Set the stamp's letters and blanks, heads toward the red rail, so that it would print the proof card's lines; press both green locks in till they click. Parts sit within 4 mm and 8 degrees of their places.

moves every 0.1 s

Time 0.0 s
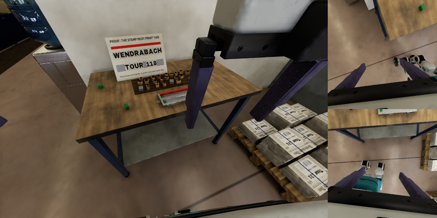C546 R529543285500600500599500513128e594510299 L379557291500600500599500513128e376495216

hold
B500500496
B500500487
B500500475
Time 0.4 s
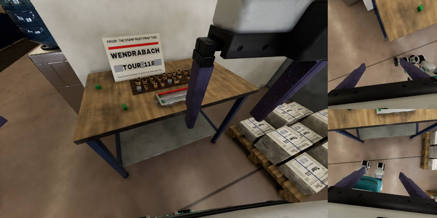C546 R529543285500600500599500513128e594510300 L379557291500600500599500513128e376495214

L501500501 B500500463
R501500500 B500500452
B500500443
B500500435
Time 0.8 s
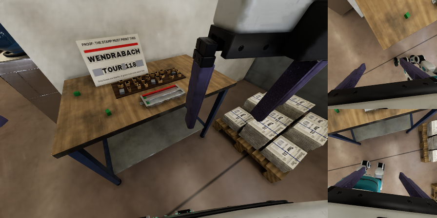C546 R529543285500600500599500513128e592510301 L379557291500600500599500513128e376495213

L501500501 B500500429
B500500426
B500500426
B500500427
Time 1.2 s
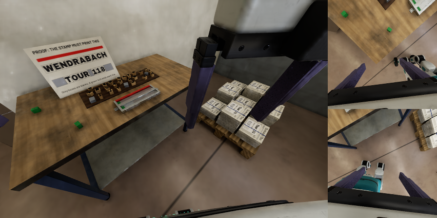C546 R529543285500600500599500513128e592510301 L379558291500600500599500513128e376494213

B500500430
B500500435
B500500442
B500500452
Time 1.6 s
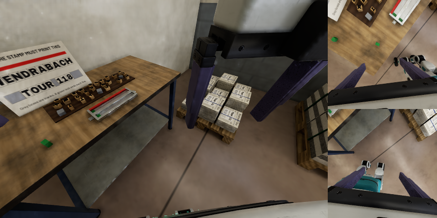C546 R529543285500600500599500513128e593510300 L379557291500600500599500513128e376494214

L499500499 B500500462
B500500474
B500500486
R499500500 L499500499
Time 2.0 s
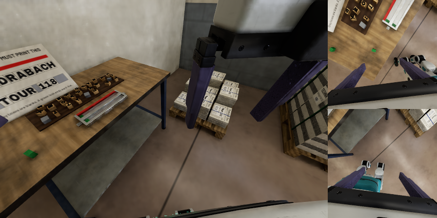C546 R529543285500600500599500513128e594510299 L379557291500600500599500513128e376495216

hold
hold
hold
hold
B502500500
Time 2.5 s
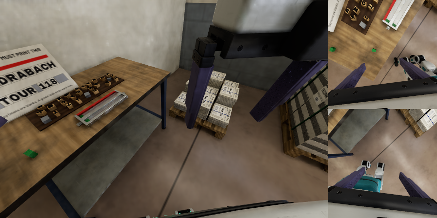C546 R529543285500600500599500513128e594510299 L379557291500600500599500513128e376495216

B508500500
B517500500
B527500500
B536500500
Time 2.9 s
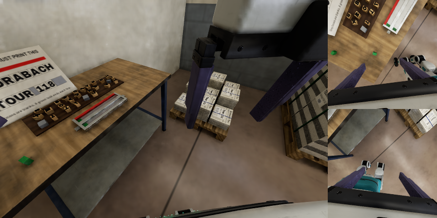C546 R529543285500600500599500513128e595510297 L379557291500600500599500513128e376495214

B543500500
B549500499
B555500499
B560500500
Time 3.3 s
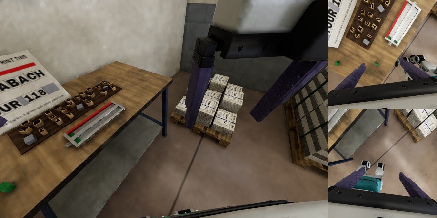C546 R529543285500600500599500513128e595510296 L379557291500600500599500513128e376495213

B564500500
B567500500
B568500500
B567500500
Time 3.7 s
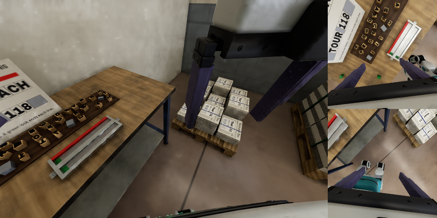C546 R529543285500600500599500513128e595510295 L379557291500600500599500513128e376495212

B566500499
B564500499
B560500500
B555500500
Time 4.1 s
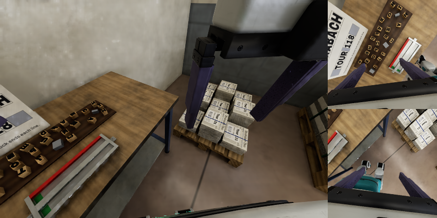C546 R529543285500600500599500513128e595510295 L379557291500600500599500513128e376495212

B549500500
B542500500
B535500500
B527500500
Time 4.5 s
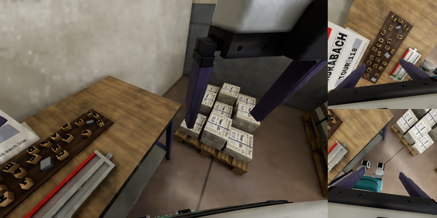C546 R529543285500600500599500513128e595510297 L379557291500600500599500513128e376495214

B518500500
B508500500
B502500503
B500500511
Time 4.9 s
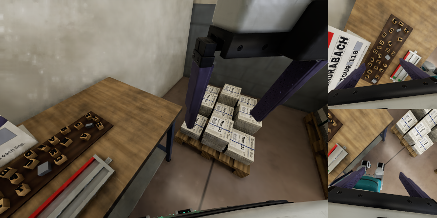C546 R529543285500600500599500513128e595510299 L379557291500600500599500513128e376495216

B500500521
L499501500 B500500532
R499500500 B500500543
B500500552
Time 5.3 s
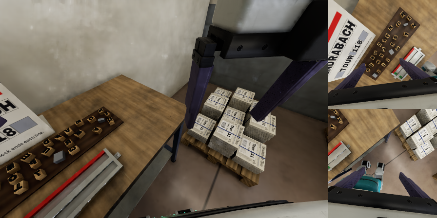C546 R529543285500600500599500513128e596510297 L378557291500600500599500513128e376495218

L499500499 B500500559
B501500566
B501500571
B500500574
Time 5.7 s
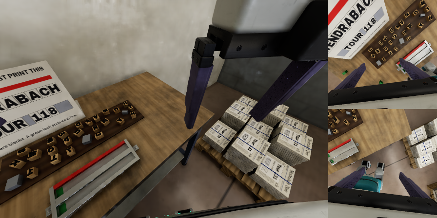C546 R529543285500600500599500513128e597510296 L378558290500600500599500513128e375495219

B499500576
L500499499 B500500577
B500500576
R500500501 B500500573
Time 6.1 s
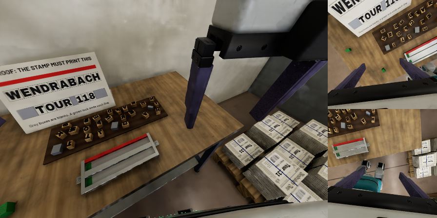C546 R529543285500600500599500513128e597510296 L378557290500600500599500513128e375495219

B500500569
B500500564
B500500557
B500500548
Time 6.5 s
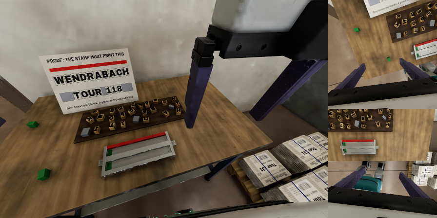C546 R529543285500600500599500513128e596510297 L378557290500600500599500513128e375495217

L501500501 B500500539
B500500529
B500500518
B500500508
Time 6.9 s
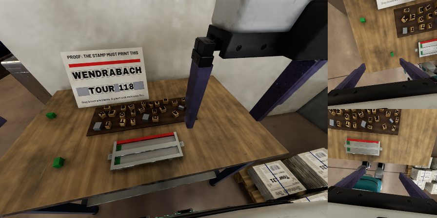C546 R529543285500600500599500513128e594510299 L378557291500600500599500513128e376495216

R501500500 L501500501
hold
hold
hold
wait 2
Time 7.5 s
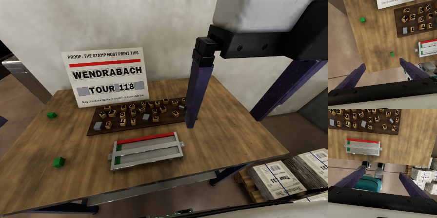C546 R529543285500600500599500513128e594510299 L379557291500600500599500513128e376495216

L498501500501499499500
L496502500502498498500
L494503500503497497500
L493504500504495495500
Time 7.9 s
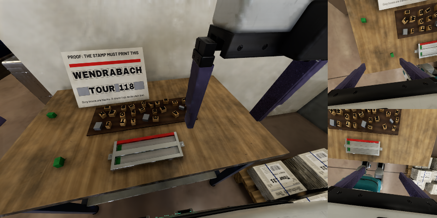C546 R529543285500600500599500513128e594510299 L377558291503600503599497516128e374498214

L493505501505494494500
L492508502506494493500
L492510503506494492500
L494512505506494491500
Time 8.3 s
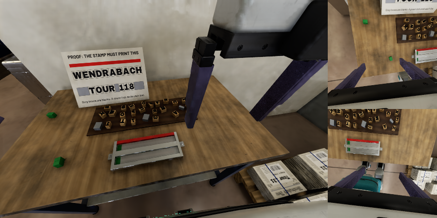C546 R529543285500600500599500513128e594510299 L374561292513598512596484524128e370507209

L497514508507494490500
L500516512507495489500
L505517516507496488500e491534502
L510518521507497488500e491540508
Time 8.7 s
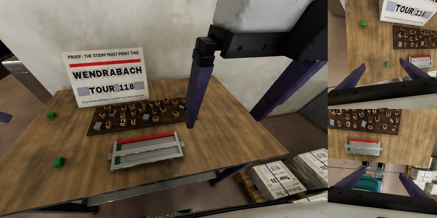C546 R529543285500600500599500513128e594510299 L374568297529593524589465528128e366521207

L516517527507498488500e493538512
L523516531506500487500
Re501500500 L529513535506502488500e497536526
L535511539506504489500e500531531
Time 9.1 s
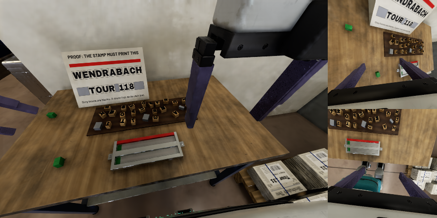C546 R529543285500600500599500513128e594510299 L384576310546583533580446524128e363539216

L542507541505505491500e503527537
L548509540502506493500e506521542
L551510538500508495500e509513546
L552513534498509498500e513509550
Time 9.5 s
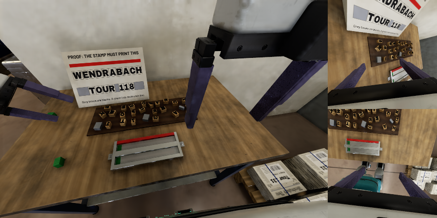C546 R529543285500600500599500513128e594510299 L404580328558576530576436514128e366548235

L550517528495509502500e516503549
L545520522494509505500e517495545
L538520517493508508500e519491542
L531519513493507511500e520487538
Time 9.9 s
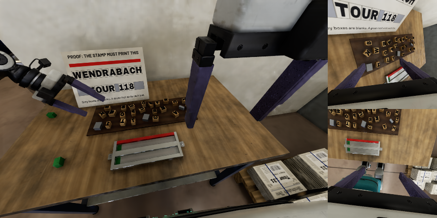C546 R529543285500600500599500513128e594510299 L424588338556582514581443509128e374547256

L524517511494507513500e521483535
L517515510495506515500e521481530
L512511509496505515500e521479527
L506507509497504516500e520480524
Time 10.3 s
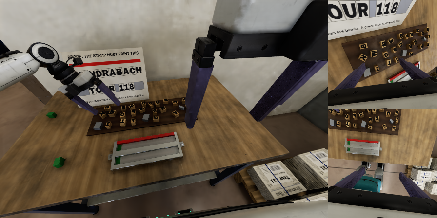C546 R529543285500600500599500513128e594510299 L433595343538593502592462505128e384539271

L501503510499503516500e520480519
L498501510500502515500e519480517
L495498509500501514500e517482513
L494496508500501512500e516482511
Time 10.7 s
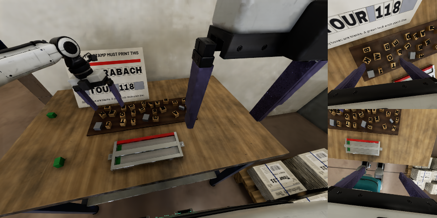C546 R529543285500600500599500513128e594510299 L432595347515599499599485502128e392531279

L494495507501501510500e513484508
L494495506501501509500e511488506
L495496505501500507500e508491504
L496497504501500504500e505494503
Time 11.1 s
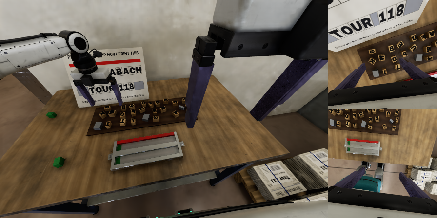C546 R529543285500600500599500513128e594510299 L429593350502600500600498501128e397525282

L498498502500500502500
L500500500
hold
hold
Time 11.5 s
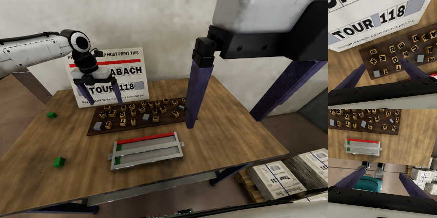C546 R529543285500600500599500513128e594510299 L429593351500600500600500501128e398524282

hold
R496503504500501500460e501497498
R491508509500502500460e501494497 L500501500500500500460
R483515518500503500460e497490497 L500502500500500500460
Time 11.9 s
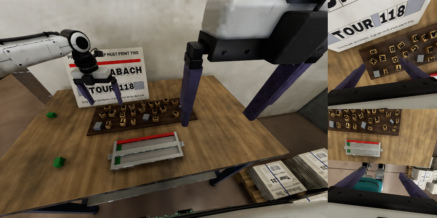C546 R526545288500600500599500511128e594509298 L429593351500600500600500501126e398524282

R475522527500504500500e492487498 L500503500500500500460
R470528534501504501500e486488501 L499505500500500500460
R467530537501504501500e480497508 L500506500500500500460
R467532537501504501460e474509515 L500507500500500500460
